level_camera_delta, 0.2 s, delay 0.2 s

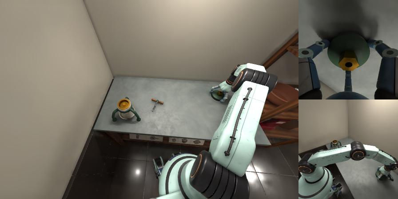R 598 682 527, 0 100 0, -87 0 -50, 103, tips 0 -59 146, 52 30 146, -51 30 147. Base. Camera 700, 0 82 57, 100 0 0

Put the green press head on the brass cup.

R500500500500500500481t500520500i465480494m534480494 B500500500
